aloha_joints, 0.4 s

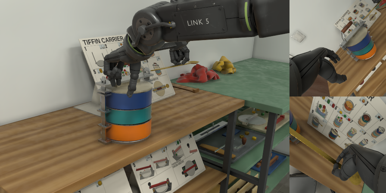R joints 87 51 -117 107 65 -62 99, 463 -215 180, -34 26 -90, 77 -48 -43, 0, tips 15 29 92, 16 46 92, 5 38 53, -9 37 47, -19 35 43. L joints 45 60 -61 94 83 -34 -20, 557 247 214, 15 -13 -98, -74 65 -19, 46, tips 13 -10 105, 20 -69 105, 6 -69 105, -8 -34 56, -18 -33 50. Torso joints 903. Base. Camera 366 941 414, 19 -94 -29, -98 -21 3
[0.785, 1.041, -1.060, 1.638, 1.444, -0.590, -0.348, 0.57, 0.013, -0.010, 0.105, 0.020, -0.069, 0.105, 0.006, -0.069, 0.105, -0.008, -0.034, 0.056, -0.018, -0.033, 0.050, 1.526, 0.885, -2.046, 1.869, 1.142, -1.078, 1.724, 0.00, 0.015, 0.029, 0.092, 0.016, 0.046, 0.092, 0.005, 0.038, 0.053, -0.009, 0.037, 0.047, -0.019, 0.035, 0.043, 0.903, 0.000, 0.000, 0.000]

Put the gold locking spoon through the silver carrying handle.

[0.785, 1.041, -1.060, 1.639, 1.444, -0.590, -0.347, 0.57, 0.013, -0.010, 0.105, 0.020, -0.069, 0.105, 0.006, -0.069, 0.105, -0.008, -0.034, 0.056, -0.017, -0.033, 0.050, 1.525, 0.849, -2.040, 1.850, 1.147, -1.100, 1.736, 0.00, 0.017, 0.043, 0.081, 0.017, 0.037, 0.089, 0.005, 0.038, 0.053, -0.009, 0.037, 0.047, -0.018, 0.035, 0.043, 0.903, 0.000, 0.000, 0.000]
